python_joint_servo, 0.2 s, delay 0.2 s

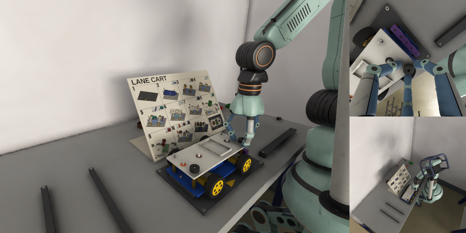R joints -56 -11 140 -13 45 -132, 139 212 92, 0 -1 -100, -96 -29 0, 31, tips 0 -24 146, 20 12 146, -20 12 147. Torso joints 165. Base. Camera -94 687 360, 71 -60 -37, -64 -77 0
arm.servo_j([-0.976, -0.187, 2.448, -0.231, 0.790, -2.299])
arm.gripper.move(0.031)
arm.move_thumb(0.000, -0.024, 0.146)
arm.move_index(0.020, 0.012, 0.146)
arm.move_middle(-0.020, 0.012, 0.147)
torso.move(0.165)
base.move(0.000, 0.000, 0.000)

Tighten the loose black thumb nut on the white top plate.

arm.servo_j([-0.973, -0.189, 2.449, -0.222, 0.789, -2.946])
arm.move_thumb(0.000, -0.023, 0.146)
arm.move_index(0.021, 0.012, 0.146)
